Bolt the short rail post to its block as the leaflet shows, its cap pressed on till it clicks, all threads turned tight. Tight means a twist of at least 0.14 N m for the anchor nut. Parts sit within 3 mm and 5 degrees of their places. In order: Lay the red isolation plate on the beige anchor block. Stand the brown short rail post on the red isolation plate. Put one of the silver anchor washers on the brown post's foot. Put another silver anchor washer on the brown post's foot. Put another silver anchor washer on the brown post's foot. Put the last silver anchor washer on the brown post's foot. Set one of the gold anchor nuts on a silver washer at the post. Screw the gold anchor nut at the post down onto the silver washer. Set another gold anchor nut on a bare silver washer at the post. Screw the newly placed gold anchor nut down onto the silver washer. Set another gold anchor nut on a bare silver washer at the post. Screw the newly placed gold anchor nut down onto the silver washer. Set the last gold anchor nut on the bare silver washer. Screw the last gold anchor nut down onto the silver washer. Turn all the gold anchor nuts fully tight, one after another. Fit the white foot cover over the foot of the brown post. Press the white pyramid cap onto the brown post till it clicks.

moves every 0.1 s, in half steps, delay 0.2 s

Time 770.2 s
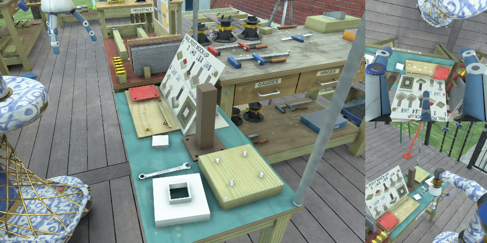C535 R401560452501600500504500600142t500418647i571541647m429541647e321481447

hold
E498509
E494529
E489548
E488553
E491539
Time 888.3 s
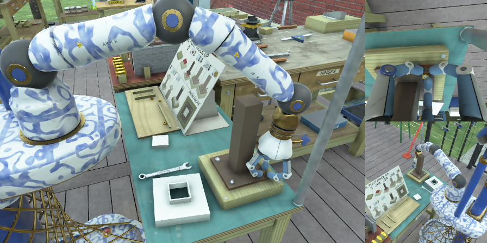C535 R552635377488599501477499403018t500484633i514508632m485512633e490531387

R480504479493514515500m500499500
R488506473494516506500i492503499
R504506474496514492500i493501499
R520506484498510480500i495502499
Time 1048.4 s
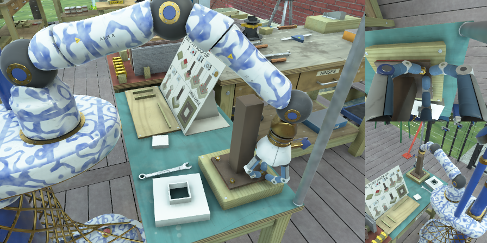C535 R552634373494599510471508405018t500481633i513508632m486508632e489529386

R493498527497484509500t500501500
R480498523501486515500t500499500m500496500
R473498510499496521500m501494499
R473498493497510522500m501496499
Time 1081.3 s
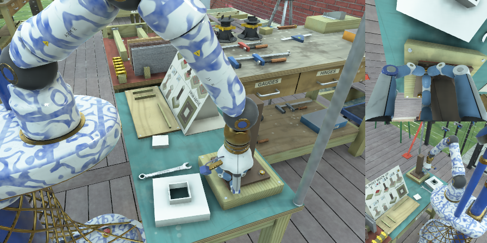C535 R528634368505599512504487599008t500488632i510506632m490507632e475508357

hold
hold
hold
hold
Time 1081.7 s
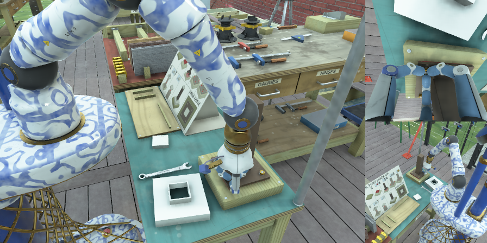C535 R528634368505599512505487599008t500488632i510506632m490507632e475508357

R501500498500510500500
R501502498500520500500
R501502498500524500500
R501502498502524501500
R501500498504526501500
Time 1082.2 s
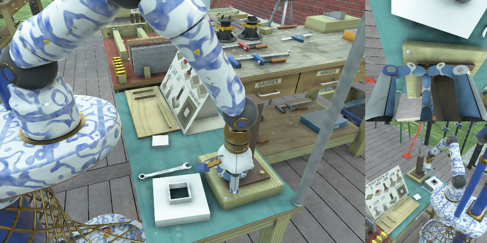C535 R528634368506599512512487598008t500488632i510506632m490507632e475508358

R501502498504524499500
R500502500503516499500
Ri478488479m519484478
hold
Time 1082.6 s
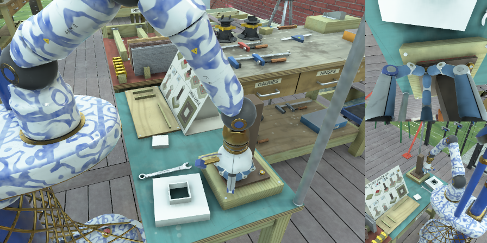C535 R528634368508599513528486595008t500488632i511506632m491507632e475507359

hold
Rt500509494i487493490m511491490
Rt500499500i499500500m501500500
Ri501500500m499500500
Rt500498500i502501500m498501500
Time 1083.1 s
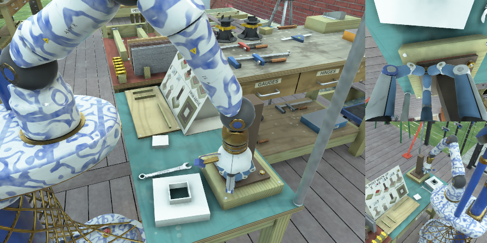C535 R528634368509599513530485594008t500488632i511506633m491507632e475507359

Rt500497500m497501500
Rt500497500i503502500m497502500
Rt500496500i503502500m496502500
Ri503502500m496501500
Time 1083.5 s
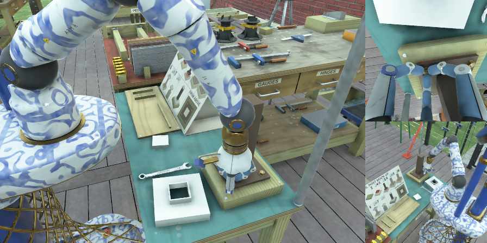C535 R528634368509599513531485594012t500486632i513506633m489508633e475507359

hold
hold
R500494500i500501500
R499486497m500499500
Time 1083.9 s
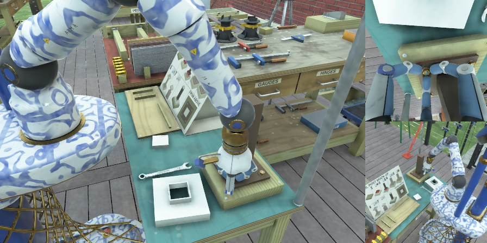C535 R528634368509599513531485594020t500482632i516508633m485510633e475507359

R495476496500504500500
R486468491500510500500
R472472497502530501500
R454482510503558499500
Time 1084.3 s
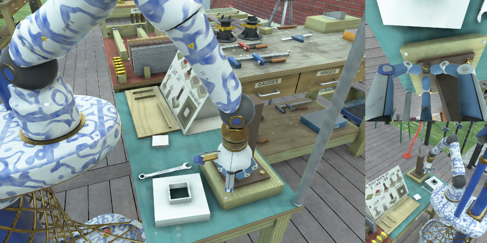C535 R528631367509599513533485593020t500482632i516509633m485509633e474505359

R448492531504578499500
R453498548504586499500
R466502565506588500500
R481502582507588498500
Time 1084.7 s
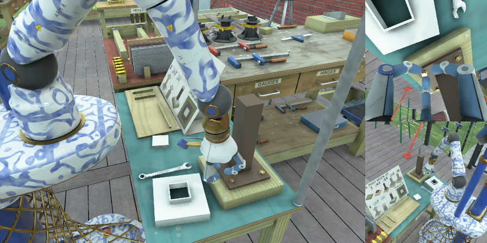C535 R519628371515598510569482570020t500482632i516509633m485509633e469497364

R502506583507576498500
R529512571505556497500
R537520548503536499500
R524522523
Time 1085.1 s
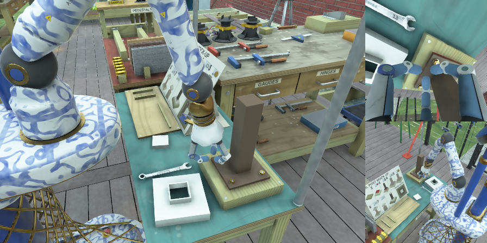C535 R518629389522598504596478515020t500482632i516509633m485509633e470495386

R509520505500504500500
R503516499
hold
R500504500
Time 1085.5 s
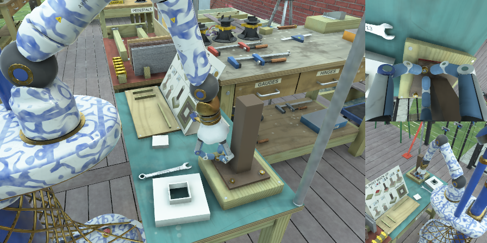C535 R522633391522598503597478507020t500482632i516509633m485509633e472498391

hold
hold
hold
hold
R498500499509538505500
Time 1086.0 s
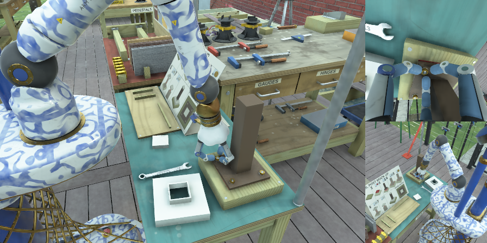C535 R522634391522598503597478508020t500482632i516509633m485509633e473499390

R497500497515574511500
R499500497517592512500
R500500500515586507500
R500500500508554503500
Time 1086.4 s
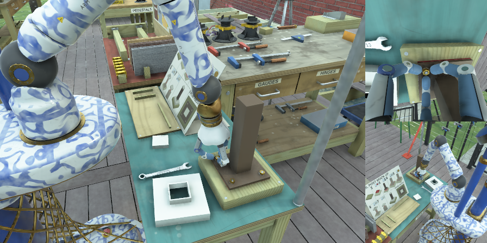C535 R521634391518598503595484473020t500482632i516509633m485509633e473500393

R500500500502520501500
hold
hold
R498502499487500506500t500503500i498499500m502499500
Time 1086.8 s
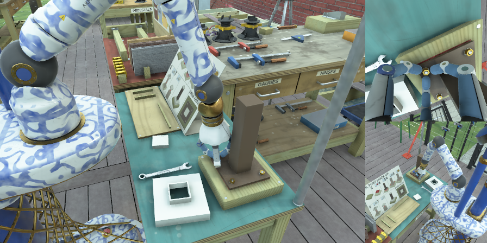C535 R521634391517599503581488442020t500482632i516509633m485509633e473500398

R501500498476502509500t500505500i496497500m504498500
R503498503479500506500m504498500
Rt500504500i496497500m504498500
Rt500504500i495498500m504497500
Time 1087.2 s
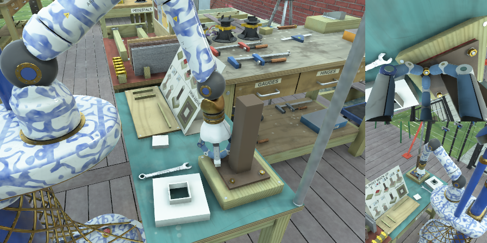C535 R521634391513599492581485444013t500486632i513507633m488507633e471504411

Rt500499500i495498500m504497500
Ri500500499m502499500
Rt500504497i495497496m505497496
hold
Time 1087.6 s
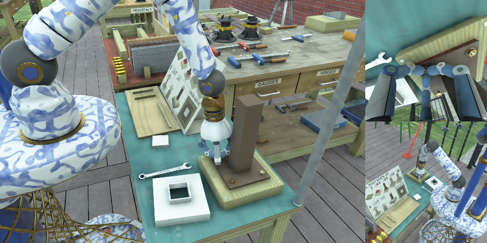C535 R521634391513599491581485444009t500487633i510506634m490505633e471504412

Rt500504498
Rt500504498i494496496m505497496
Rt500505498m506497496
Rt500505497i493496495m507496495
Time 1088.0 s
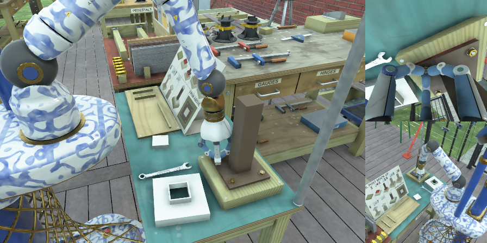C535 R521634391513599491581485444008t500487632i510506633m490505633e471504412

Rt500506496i492495494
Ri491495493m508495494
hold
Rt500507496i490494493m509494493
Rt500508495i489493492m510494492
hold
Rt500509494i488493490m511493491
Ri487492490m512493490
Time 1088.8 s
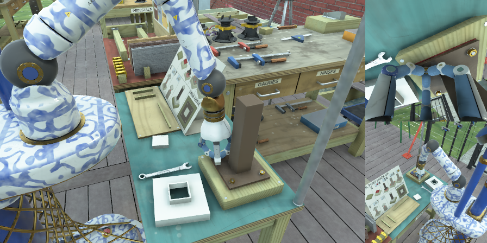C535 R521634391512599491581485444008t500487632i510506633m491506633e471504412

hold
Rt500510493i485492488m513492489
R500500500
Rt500511492i484491487m514491488
hold
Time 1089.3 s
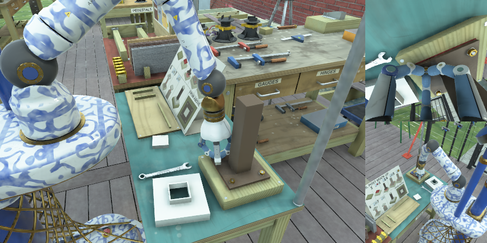C535 R521634391512599491581485444008t500488632i510506633m491506633e471504412

Rt500512492i483491486m515491487
Rt500513491i482491485m516490486
hold
Rt500513490i481490483m517489484
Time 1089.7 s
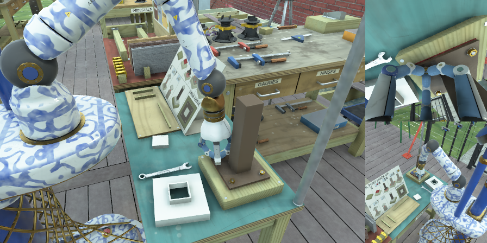C535 R521634391512599491581485444008t500488632i510506633m491506633e471504412

hold
R500500500500502500500t500514489i480489482m518489483
R500500500500510500500
R500502500501518498500t500515489i478489481m519488482
R500502500503522499500t500516488i478489480m519488481
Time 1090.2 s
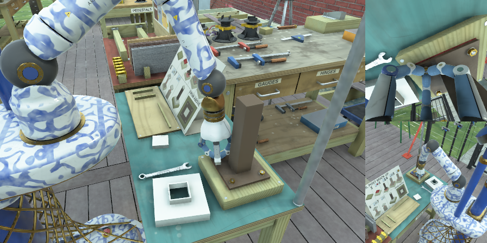C535 R521634391512599491580485443007t500488632i511506633m491506633e471504412

R501502498503524499500t500516487i477488479m520487480e499510516
R501502498502524501500
R501502498502526501500t500517487i476488478
R501502498503526499500
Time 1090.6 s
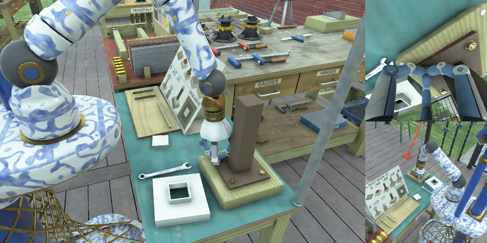C535 R521634391511599491570486430007t500488632i511506633m491506633e471505414

R501502498503524499500
R501502498501518498500
R501502498500512500500
R501502498500510500500
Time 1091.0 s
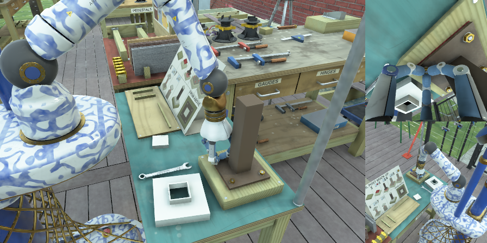C535 R521634391510599491558487419007t500488632i511506633m491506633e470506417

R501502498501510498500
R501502498501510498500
R501502498500508500500
R500500500500500500500
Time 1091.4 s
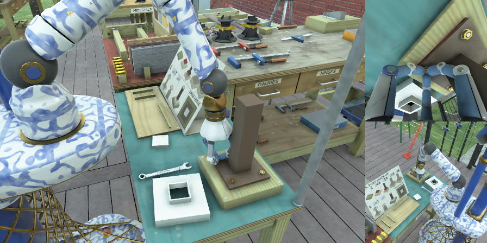C535 R521634391510599491552487416007t500488632i511506633m491506633e470507418

hold
hold
hold
hold
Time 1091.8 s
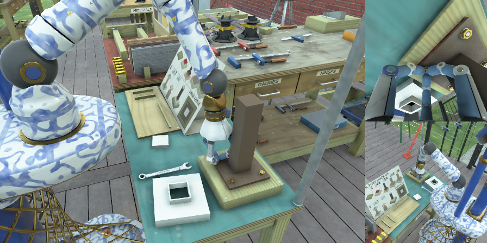C535 R521634391510599490552487415007t500488633i511506633m491506633e470507418

Rt500515488i477489480m518487483
Rt500507495i489495492m509494493
Rt500499500i499500500m501500500
Ri501501500m499501500
Rt500498500i502501500m498501500
Rt500497500i503502500m497502500
Rt500496500i504502500m496502500
Rt500496500i504502500m495502500
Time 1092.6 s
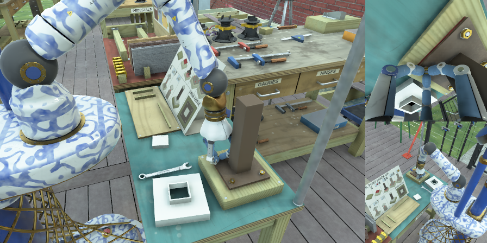C535 R521634391510599490551487415009t500487632i511506633m491507633e470507418

hold
Ri501501500
hold
R500500500505500497500
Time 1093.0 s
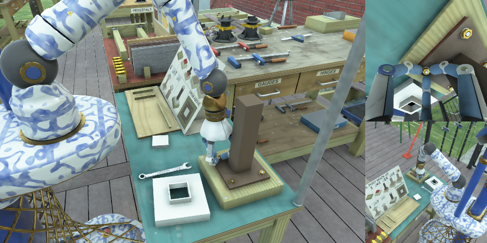C535 R521634391510599490551487415019t500482633i516509633m486509633e470507418

R501500498509498492500
R501500496506476494500
R501498498501448498500
R501498503496430501500
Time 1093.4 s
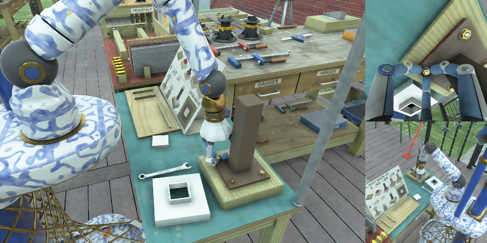C535 R521634391513599494553488416020t500482632i516509633m485509633e471504412

R499498502494426500500
R500500500492426499500
R500500500491424497500
R500498500489424494500
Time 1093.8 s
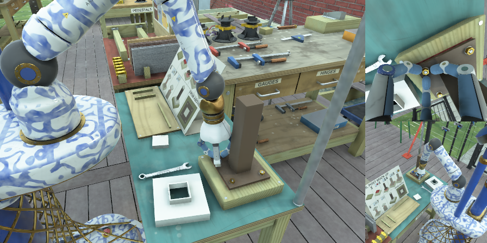C535 R521634391515599498586485452020t500482632i516509633m485509633e472501403

R500498500490426492500
R500498500493448496500
R500498500497478497500
hold
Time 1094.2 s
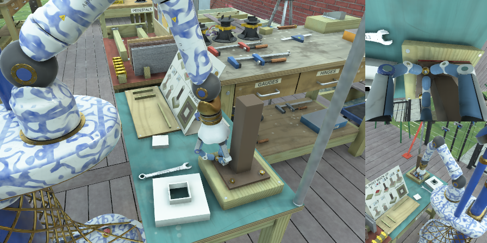C535 R521634391520598499598480499020t500482632i516509633m485509633e473500397

hold
hold
R500502500511534504500
R500502500521568507500
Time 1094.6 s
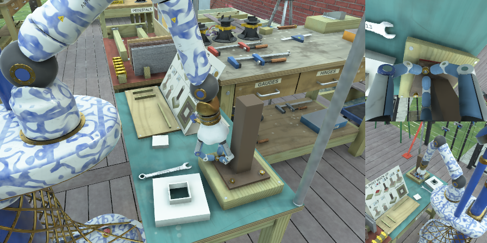C535 R521634391521598499597479509020t500482632i516509633m485509633e473499395

R500502500521584507500
R502500501515580505500
R501500503509550503500
R500500500504518501500
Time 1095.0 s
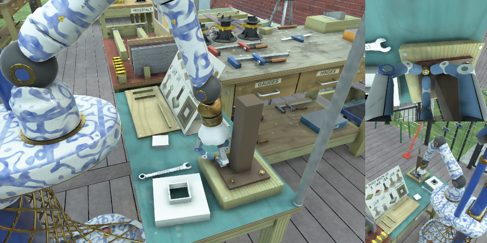C535 R521634391518598503594484469020t500482632i516509633m485509633e473500395

hold
hold
R497502501487500506500t500503500i497498500m502498500
R498502499475502511500t500505500i495497500m504497500
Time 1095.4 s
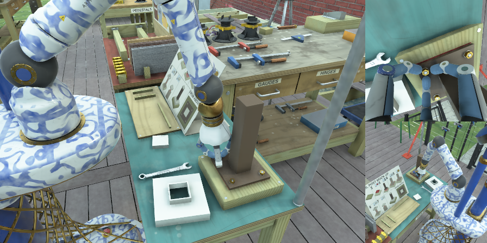C535 R521634391517598503584487448020t500482632i516509633m485509633e473500397

R501500504479500508500t500505500m504497500
R502498501t500504500i495497500m505497500
Rt500504500i495497499m501500499
Rt500503498i495497497m505498497
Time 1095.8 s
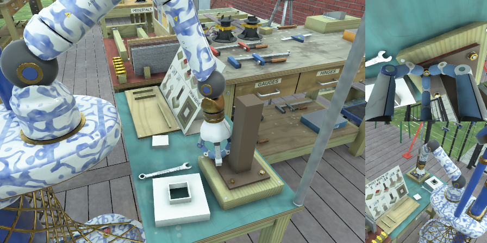C535 R521634391512599492585485449012t500486632i512507633m487507633e471504411

Ri495498495m504498496
Rt500503497i496498496
Rt500504497m504497497
Ri495497496m505497497
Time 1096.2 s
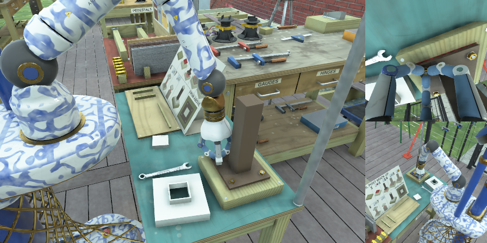C535 R521634391512599491585485449009t500487633i510506633m489506633e471504412

Rt500505497i494497496m506496497
hold
Rt500506496i493496495m507495496
Rt500507495i492495494m507495495
hold
Rt500508494i490495493m508494494
Ri490494492m509494493
Rt500509493i489494492m510493493
hold
Rt500510493i488493491m511492492
Rt500511492i487493490m511492491
Ri487492489m512491490
hold
Rt500512491i485491488m513491490
Rt500513490i485491487m514490489
hold
Rt500514489i484490486m515489488
hold
Rt500515488i482490484m516489486
R498500499500502500500
R500500500500512500500t500516487i481489483m517488485
R501500498503522499500
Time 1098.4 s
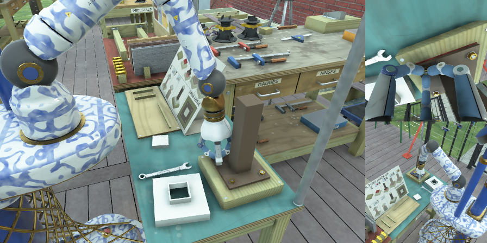C535 R521634391512599491585485449009t500487633i511506633m489506632e471504413

R501500498505526497500t500517486i480489482m518487484
R500500500504528499500t500517485i479489481m518486483
R500500500503528499500i478489480
R500500500503528499500t500518484i477489479m517485482
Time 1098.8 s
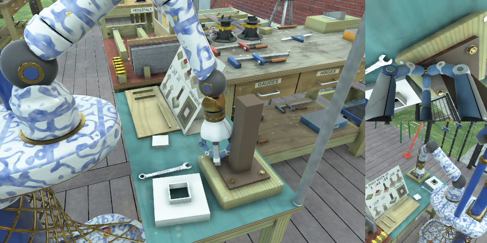C535 R521634391512599491576485437009t500487633i512504633m490507633e471505413

R500500500503526499500
R500502500503526499500e498510518
R500502500503528499500
R500500500503526499500i476491479m516483482
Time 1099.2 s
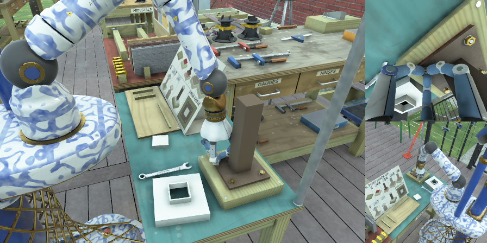C535 R521634391510599491562487422008t500488632i512503633m491508632e471506416

R500500500501516498500
hold
hold
Rt500517486i476493479m515482482
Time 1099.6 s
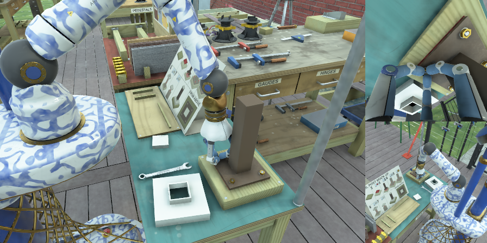C535 R521634391510599491549487414008t500488632i512503632m491508632e470507419

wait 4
Rt500513490i480495485m514488487
Rt500505497i493498496m505495497
Rt500499500i501500500m500501500
R500500500t500498500i501501500m499501500
Rt500498500i502501500m498501500
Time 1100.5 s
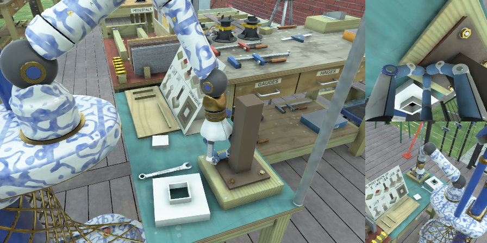C535 R521634391510599491550487414008t500488632i512503633m491507633e470507419

Rt500497500i503502500m497501500
Rt500496500i504503500m495502500
Ri503504500
Ri501504500m497501500
